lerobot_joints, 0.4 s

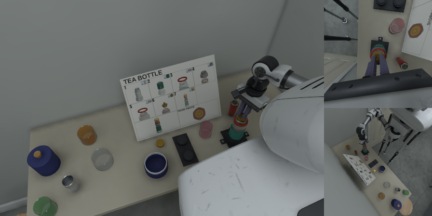R joints 104 101 -84 128 -67 87 97, 519 -199 183, -5 17 -98, 96 28 0, 10. Torso joints 654. Base. Camera 108 250 951, 59 -18 -79, -36 -93 -6
{"j1.pos": 104.3, "j2.pos": 101.1, "j3.pos": -83.9, "j4.pos": 127.6, "j5.pos": -67.2, "j6.pos": 86.7, "j7.pos": 97.1, "grip.pos": 9, "t1.pos": 654.5, "forward.pos": 0.0, "left.pos": 0.0, "turn_left.pos": 0.0}

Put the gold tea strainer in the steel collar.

{"j1.pos": 104.3, "j2.pos": 100.7, "j3.pos": -84.9, "j4.pos": 127.9, "j5.pos": -68.3, "j6.pos": 86.1, "j7.pos": 97.1, "grip.pos": 6, "t1.pos": 654.4, "forward.pos": 0.0, "left.pos": 0.0, "turn_left.pos": 0.0}
